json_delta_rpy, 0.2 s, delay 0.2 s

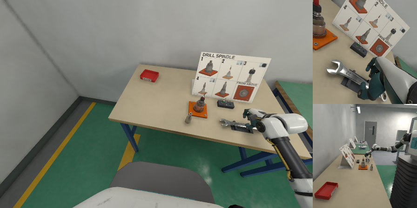R 467 -450 60, 6 2 -100, 99 -8 6, 22, tips 16 21 106, 17 73 108, 6 44 74, -10 40 66, -21 39 60. Base. Camera 74 5 628, 62 9 -78, 14 -99 -1

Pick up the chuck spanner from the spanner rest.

{"arm": {"position": {"x": 0.2, "y": 0.2, "z": -0.1}}}
